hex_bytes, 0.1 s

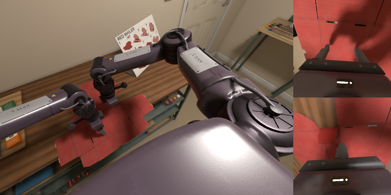R -201 590 350, -11 99 8, 56 13 -82, 0. L -254 631 234, 2 100 -2, -57 3 82, 82. Base. Head -34 56. Camera 1522, 0 83 56, 100 0 0

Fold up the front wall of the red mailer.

7F393F7C58587EF7FFFFF80E8F37FB7ED80580039E800800800800800
